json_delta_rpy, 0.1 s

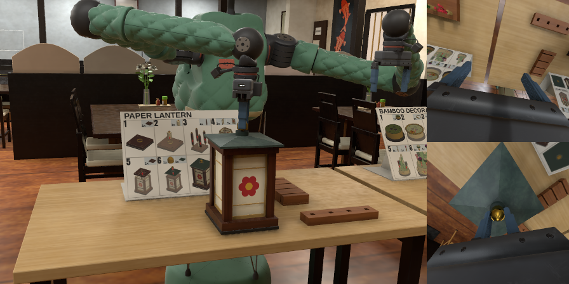R 807 -215 283, 0 0 -100, -86 50 0, 27. L 687 346 366, 0 0 -100, 0 -100 0, 110. Base. Camera 1858 -632 473, -93 30 -21, 30 95 3

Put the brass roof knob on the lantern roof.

{"right": {"rotation": {"roll": 0.0, "pitch": 0.0, "yaw": -11.2}, "grip": 0.00}}
